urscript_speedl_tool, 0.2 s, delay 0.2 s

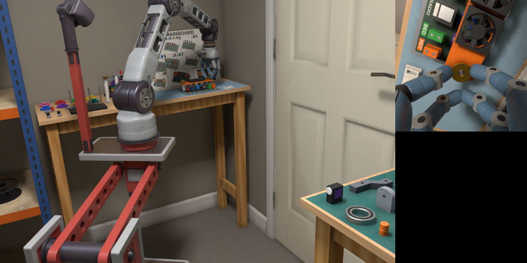R 49 360 1982, 0 100 0, -75 0 66, 19, tips 18 -17 145, 18 18 145, -18 5 146, -18 -5 146. Base. Camera 1272, -2 32 95, 100 6 0

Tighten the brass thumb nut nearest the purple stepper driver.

speedl(in_tool([0.002, 0.000, 0.000, 0.00, 0.01, 0.09]), a=5)
rq_move(247)
set_thumb([0.000, 0.000, 0.000])
set_index([0.000, 0.000, 0.000])
set_middle([0.000, 0.000, 0.000])
set_ring([0.000, 0.000, 0.000])
set_base([0.000, 0.000, 0.00])
